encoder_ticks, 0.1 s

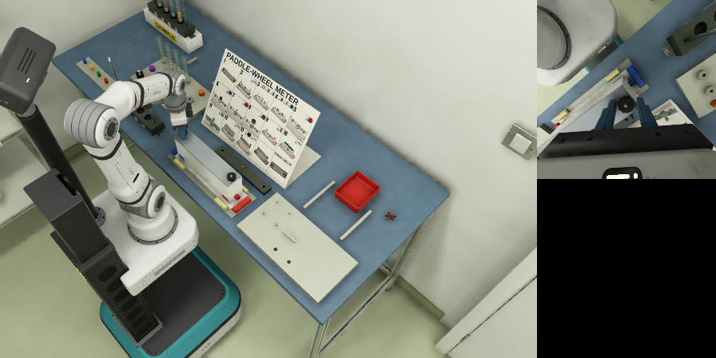R joints -26 -14 138 0 56 58, 305 117 120, 1 0 -100, 54 84 1, 37. Torso joints 420. Base. Camera -207 -819 1356, 39 40 -83, 72 -69 0
1757,1892,3613,2048,2683,2710,37,420,0,0,2048

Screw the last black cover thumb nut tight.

1758,1893,3613,2050,2683,2389,36,420,0,0,2048
